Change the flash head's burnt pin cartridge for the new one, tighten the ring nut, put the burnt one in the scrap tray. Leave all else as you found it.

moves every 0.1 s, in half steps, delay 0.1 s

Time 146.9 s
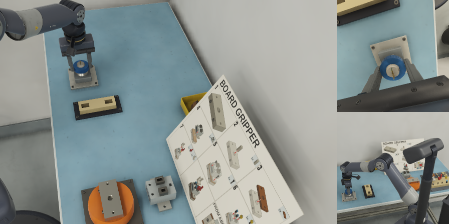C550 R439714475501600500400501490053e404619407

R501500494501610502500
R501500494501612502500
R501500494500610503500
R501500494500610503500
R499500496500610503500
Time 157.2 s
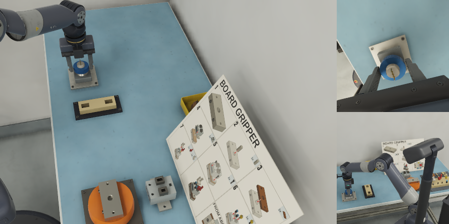C550 R439715475500600500590500544060e404620407

R500498497500398500500
R500498497500400500500
R500498497502400499500
R499498498502398499500
R499498498500398500500
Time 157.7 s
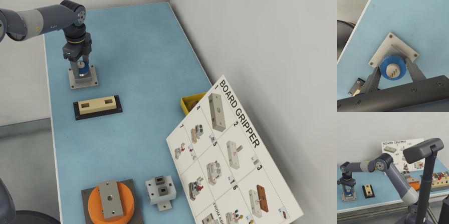C550 R439715475500600500516500599060e404620407

R500498497499400498500
R500498497499400498500
R499498498500398500500
R500498497500398500500
R500498497500398500500
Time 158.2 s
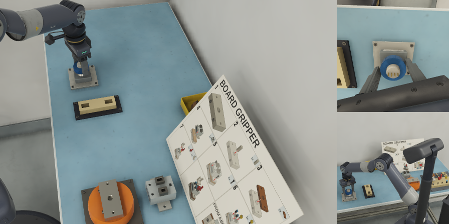C550 R439715475500600499428500570060e404620407

R500498497500398500500
R500498497500400500500
R500498497502400499500
R499498498502398499500
R499498498500400500500
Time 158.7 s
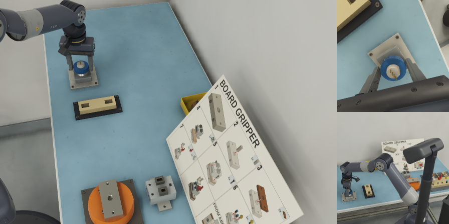C550 R439715475500600500402500481060e404620407

R499498498500398500500
R500498497500398500500
R500498497500398497500
R500498497502424499500
R498498497500466500500
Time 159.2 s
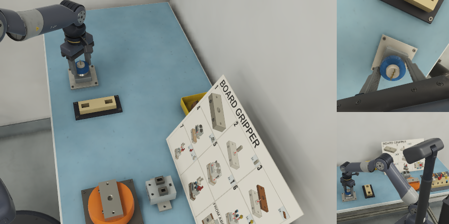C550 R439715475500600500457500410060e404620407

R500498497
hold
R500498497500502500460
R500498497500502500460
R499498498500500500460
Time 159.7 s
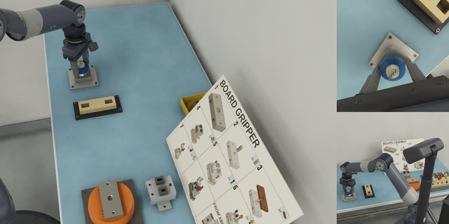C550 R439715475500600500464500407054e404620407

R499498496500500500490
R499498496500500500490
R499498496500526500490
R499498496500568500500
R499498496500594500500
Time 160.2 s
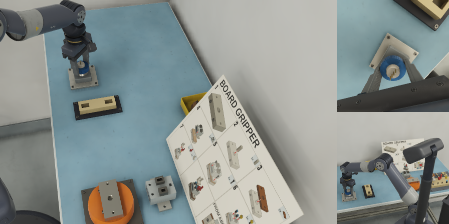C550 R439715475500600500444500417053e404620407

R499498496501602502500
R500498497501602502500
R500498497500604500500
R500498497500602500500
R500498497501602502500
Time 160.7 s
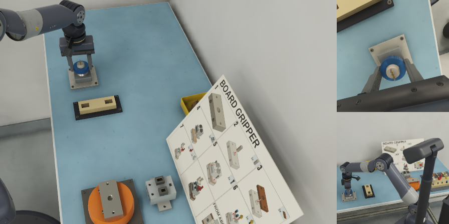C550 R439715475501600500400501499053e404620407

R500498497501602502500
R500498497501602502500
R500498497501602502500
R500498497501600502500
R500498497501602502500
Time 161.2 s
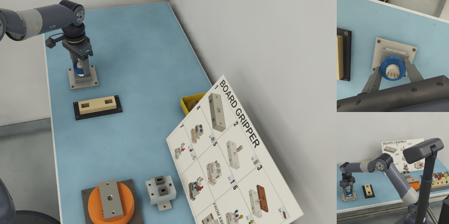C550 R439715475501600499442501581053e404620407

R502498496501602502500
R502498496501602502500
R502498496501602502500
R502498496503600500500
R502498496503600500500
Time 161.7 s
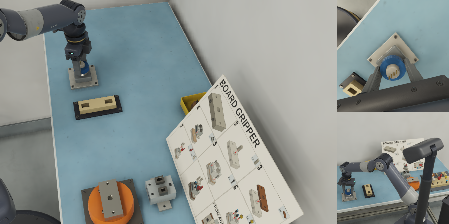C550 R439715475500600499534501594053e404620407

R502498496502600499500
R502498496502602499500
R501498494500602500500
R501498494500602500500
R501498494500602500500
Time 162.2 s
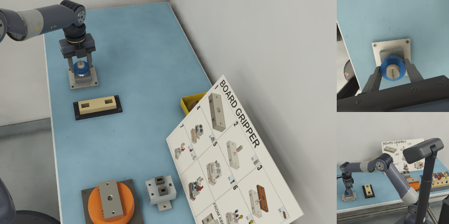C550 R439715475500600500596500526053e404620407

R501498494500600500500
R501498494500576500500
R501498494500536500500
hold
hold
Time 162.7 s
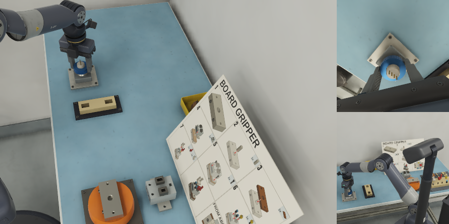C550 R439715475500600500596500473053e404620407

R500498497500500500500
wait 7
R500498497500500500510
R500498497500500500507
hold
hold
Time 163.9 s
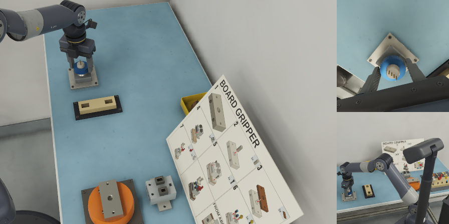C550 R439715475500600500596500473060e404620407

hold
R499498496500468500500
R499498496500426500500
R499498496500404500500
R499498496500400500500
R500498497500398500500
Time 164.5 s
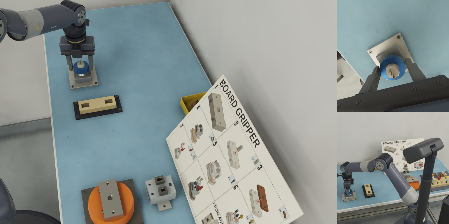C550 R439715475500600500596500527060e404620407

R500498497502398499500
R500498497502400499500
R499498498500398500500
R499498498500398500500
R499498498500398500500
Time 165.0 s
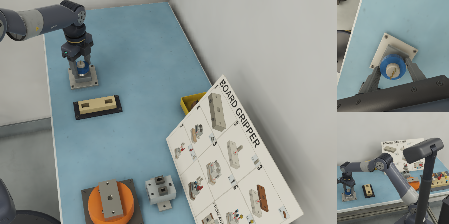C550 R439715475500600500532500595060e404620407

R500498497500400500500
R500498497500398500500
R500498497500398500500
R500498497502398499500
R500498497502398499500
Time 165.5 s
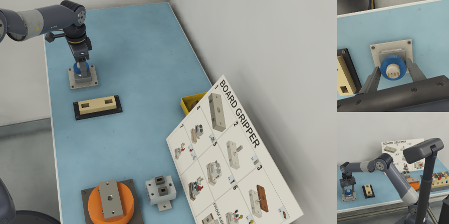C550 R439715475500600500441500581060e404620407

R500498497499400498500
R499498498499400498500
R499498498500400500500
R500498497500400500500
R500498497500398500500
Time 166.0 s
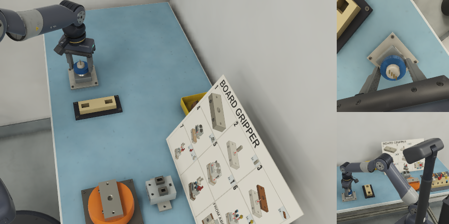C550 R439715475500600500400500498060e404620407

R499498498500398500500
R499498498502398499500
R500498497502400499500
R500498497500400500500
R500498497500428500500
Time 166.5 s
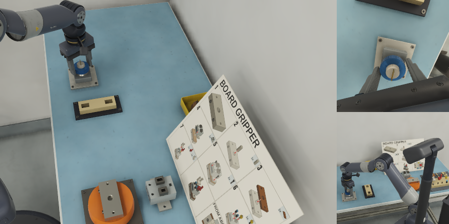C550 R439715475500600500443500418060e404620407

R500498497500470500500
hold
R499498498500500500500
R499498498500500500460
R499498498502500499460
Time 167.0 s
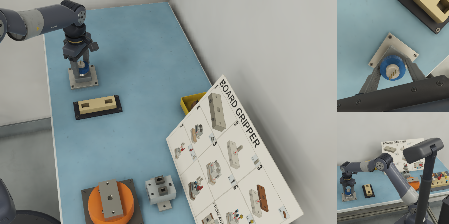C550 R439715475500600500464500407059e404620407

R500498497502500499460
R499498496500500500490
R499498496500502500490
R499498496500530500490
R499500496500570500500
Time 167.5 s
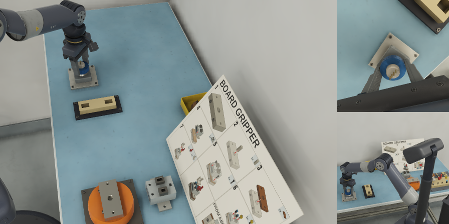C550 R439715475500600500461500408053e404620407

R499500496500592500500
R499500496500596500500
R499500496500598500500
R499500496500598500500
R499500496501602502500
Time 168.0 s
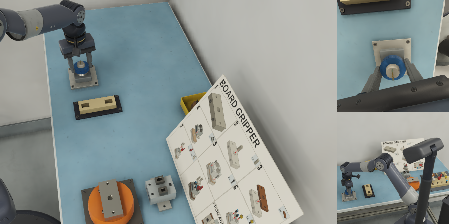C550 R439715475501600500405500470053e404620407

R500500497501598502500
R500500497498598501500
R500500497500598503500
R500500497501600502500
R500500497501598502500
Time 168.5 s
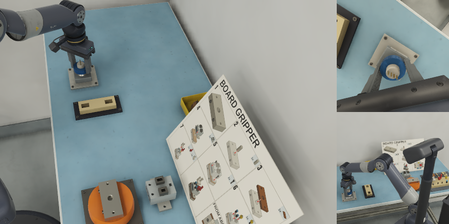C550 R439715475500600499419501559053e404620407

R500500497501600502500
R500500497501600502500
R500500497501600502500
R500500497501598502500
R499500496501600502500
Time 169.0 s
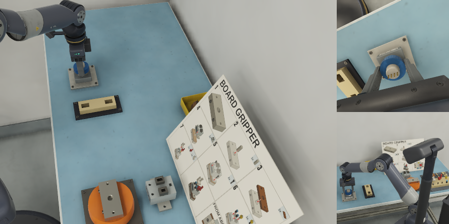C550 R439715475500600499500501600053e404620408

R501500494501598502500
R501500494500598500500
R501500494500598500500
R501500494500586500500
R501498494500570500500
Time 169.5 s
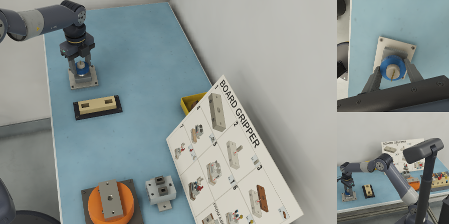C550 R439715475499600500579501561053e404620407

R501498494500554500500
R501498494500540500500
R501498494500532500500
R499498496500526500500
R499498498500514500500
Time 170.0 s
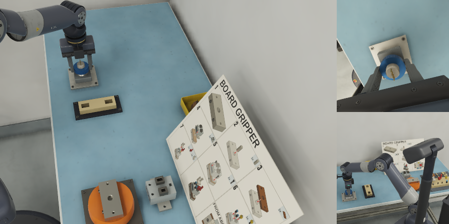C550 R439715474500600500597500523053e404620407

R499498498500506500500
hold
hold
R500498500500510500500
R500498500500516500500
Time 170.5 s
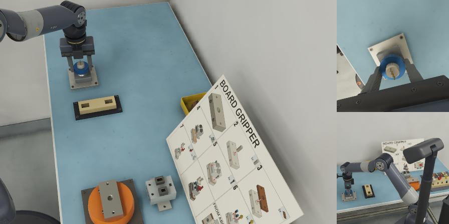C550 R439715474500600500599500517052e404620407

R500498500500512500500
hold
hold
R500498500500504500519
hold
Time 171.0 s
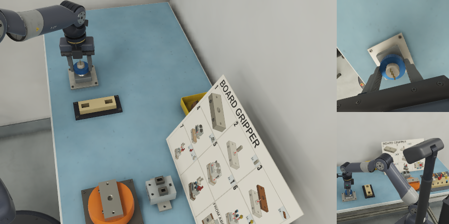C550 R439715475500600500599500513057e404620407

R499500498
hold
hold
hold
R500488497
R500472497
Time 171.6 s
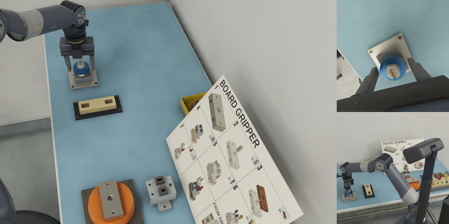C550 R439715475500600499599500512072e404620407

R500450497
R500432497
R497422492
R491422484
R489436478
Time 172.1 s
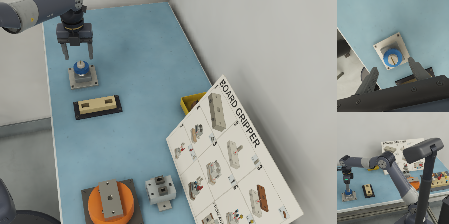C550 R438697473500600500599500512072e401614402

R489458478
R492474483
R496488491
hold
hold
